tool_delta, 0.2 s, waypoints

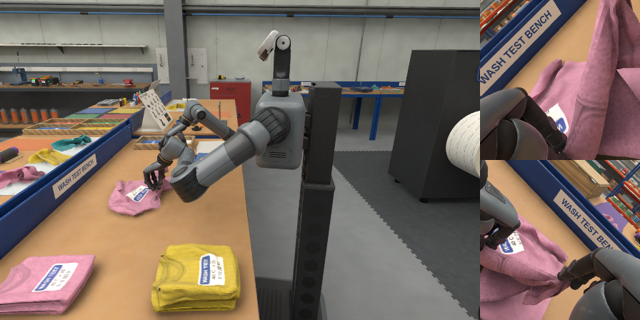R -310 450 1343, 0 100 0, -96 0 -29, 96, tips 17 -13 122, 29 105 124, 6 107 124, -18 106 121. L -360 558 1173, 0 100 0, 96 0 -27, 0, tips 16 -38 125, 24 -52 126, 6 -52 125, -13 -47 121. Base. Camera 606, 0 35 94, 100 -1 0

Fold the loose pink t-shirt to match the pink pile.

R510494498500500500500t501500500i500502499m500499501r500500500 L492506480500500502500t505462481i498524489m500512493r500500500 B500500500
